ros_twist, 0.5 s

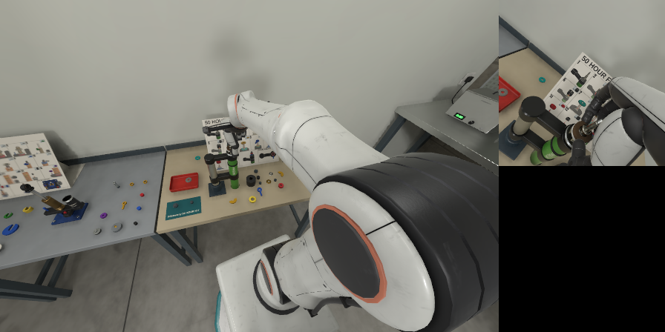R 550 -15 1029, 0 0 -100, 100 -7 0, 17, tips 24 39 154, 25 92 156, 9 62 95, -14 58 85, -30 57 77. Base. Head -23 48. Camera 14 126 1521, 62 -26 -74, -39 -92 0

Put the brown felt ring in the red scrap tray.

twist: {linear: {x: 0.001, y: 0.000, z: 0.072}, angular: {x: 0.00, y: 0.00, z: 0.00}}
gripper: {position: 0.002}
thumb: {thumb_x: 0.000, thumb_y: 0.000, thumb_z: 0.000}
index: {index_x: 0.000, index_y: 0.000, index_z: 0.000}
middle: {middle_x: 0.000, middle_y: 0.005, middle_z: -0.009}
ring: {ring_x: -0.001, ring_y: 0.005, ring_z: -0.008}
little: {little_x: -0.001, little_y: 0.002, little_z: -0.006}
cmd_vel: {linear: {x: 0.000, y: 0.000}, angular: {z: 0.000}}
head: {pan: 0.00, tilt: 0.00}
